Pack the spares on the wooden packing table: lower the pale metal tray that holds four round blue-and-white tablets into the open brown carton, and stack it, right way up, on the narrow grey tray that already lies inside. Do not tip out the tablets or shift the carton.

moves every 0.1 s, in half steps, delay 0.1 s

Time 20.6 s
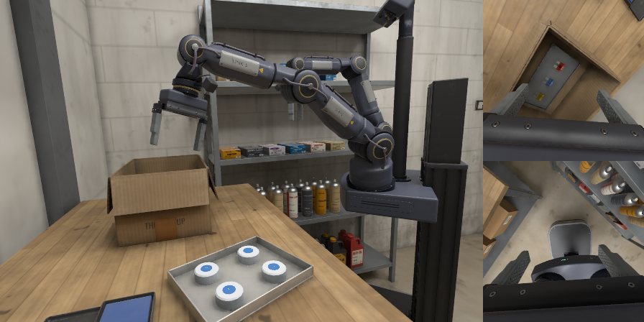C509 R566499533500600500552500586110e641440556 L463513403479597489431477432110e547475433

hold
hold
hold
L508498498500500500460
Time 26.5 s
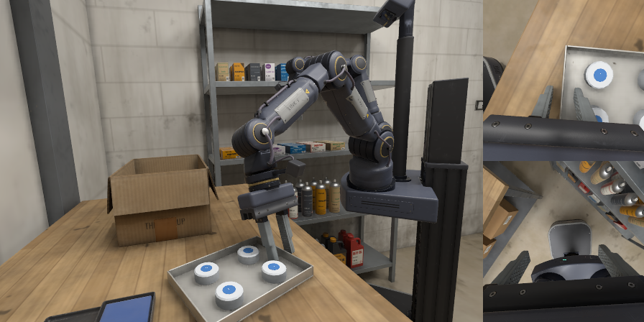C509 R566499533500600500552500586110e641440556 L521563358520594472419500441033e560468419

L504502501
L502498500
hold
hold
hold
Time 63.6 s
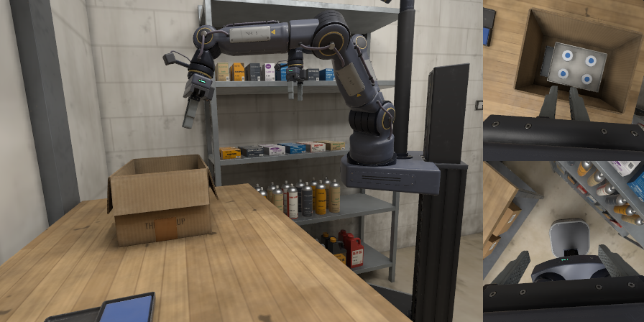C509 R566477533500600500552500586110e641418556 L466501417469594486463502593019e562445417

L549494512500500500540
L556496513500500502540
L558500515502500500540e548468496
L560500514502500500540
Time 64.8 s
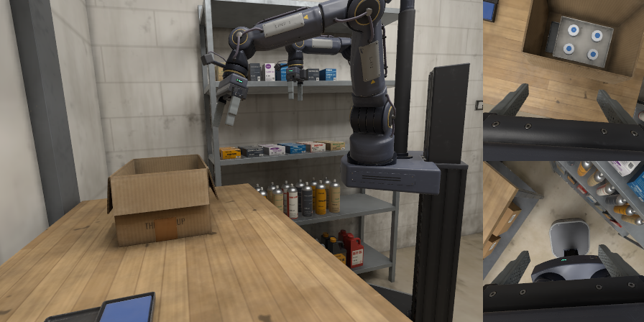C509 R566477533500600500552500586110e641418556 L489501422469594485463502593110e583430420

L504498501
hold
hold
hold
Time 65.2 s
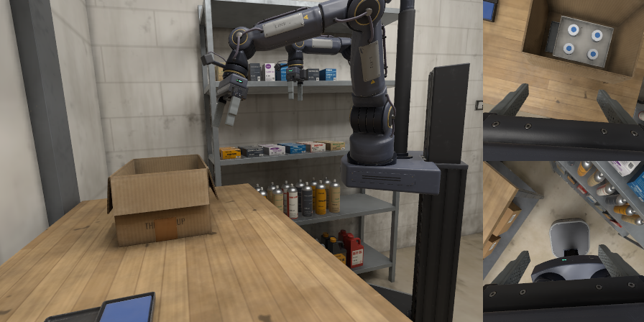C509 R566477533500600500552500586110e641418556 L489501422469594485463502593110e583430420

hold
hold
hold
hold
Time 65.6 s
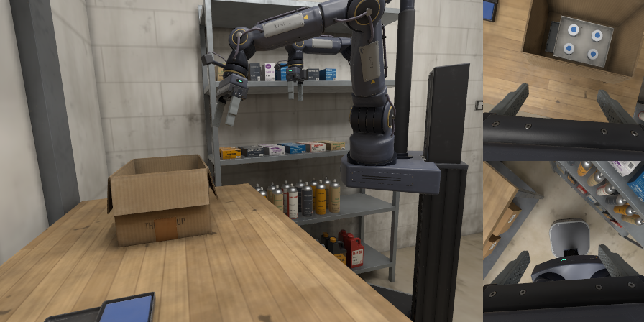C509 R566476533500600500552500586110e641418556 L489501422469594485463502593110e583430420

done
